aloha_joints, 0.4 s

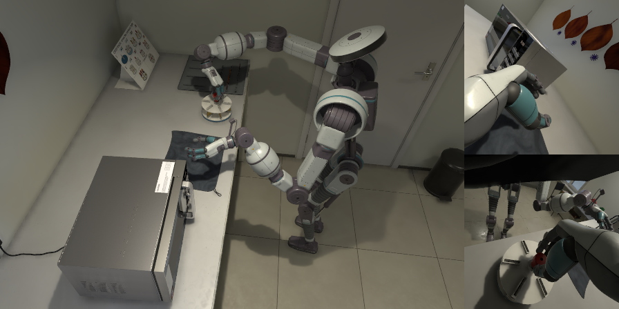R joints 106 18 -93 63 129 -94 -98, 726 11 141, 1 -1 -100, -81 59 -1, 27, tips 22 30 153, 34 78 154, 8 77 154. L joints 22 12 16 131 -18 -69 101, 647 481 190, 97 0 -26, 0 -100 0, 56, tips 21 -20 153, 34 -96 154, 9 -96 154. Torso joints 538. Base. Camera 40 1543 1439, 24 -64 -73, -93 -37 2
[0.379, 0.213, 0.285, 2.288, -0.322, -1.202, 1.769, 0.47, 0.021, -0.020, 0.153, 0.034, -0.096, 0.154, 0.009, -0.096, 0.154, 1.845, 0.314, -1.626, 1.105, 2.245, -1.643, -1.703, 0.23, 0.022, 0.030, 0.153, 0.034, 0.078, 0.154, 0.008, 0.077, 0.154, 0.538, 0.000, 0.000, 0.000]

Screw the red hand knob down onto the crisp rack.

[0.380, 0.212, 0.284, 2.287, -0.324, -1.202, 1.770, 0.47, 0.022, -0.020, 0.153, 0.034, -0.097, 0.154, 0.009, -0.096, 0.154, 1.867, 0.498, -1.666, 1.369, 2.199, -1.171, -1.095, 0.11, 0.024, 0.062, 0.143, 0.032, 0.063, 0.149, 0.008, 0.061, 0.147, 0.538, 0.000, 0.000, 0.000]
